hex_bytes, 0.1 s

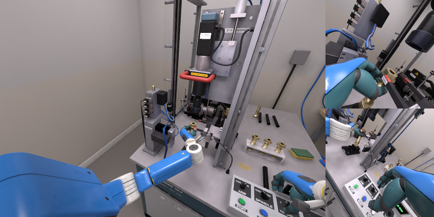R 372 442 202, -1 100 0, 29 0 96, 50, tips 15 15 124, 21 79 125, 4 79 125. L 178 500 606, 59 26 77, 80 0 -61, 17, tips 13 -30 124, 22 -61 125, 5 -63 125. Base. Head 32 30. Camera 694, 0 50 86, 100 0 0

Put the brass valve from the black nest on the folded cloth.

8008008008008008007B88008008008008008008008008007ED7E579E82680E7F2F93800800800800800800800800800800800800800800
